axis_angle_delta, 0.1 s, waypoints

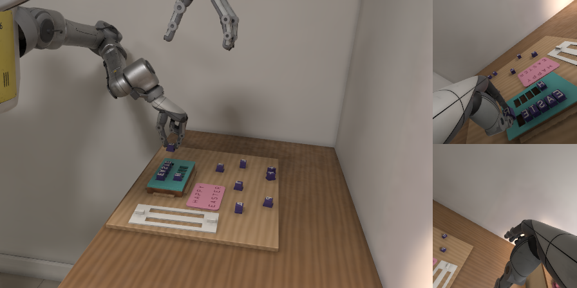R 630 6 1321, 0 0 -100, 100 0 0, 104, tips 9 -10 133, 25 112 135, 7 113 135, -11 113 131. L 447 394 946, 0 0 -100, -98 -19 0, 7, tips 16 -34 134, 17 -65 136, 7 -49 67, -11 -47 60. Base. Camera 901 -885 1431, -22 92 -33, 96 27 9

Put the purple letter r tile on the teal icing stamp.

right position: 0.0 -0.1 0.0; rotation: 0.73 -0.69 0.01 0.1
left position: 0.1 -0.2 -0.9; rotation: -0.12 0.02 0.99 2.0; gripper: 0.0; thumb: 0.1 -1.1 -0.3; index: 0.2 1.1 -0.4; middle: 0.0 0.0 0.0; ring: 0.0 0.0 0.0
base: 0.0 0.0 0.0
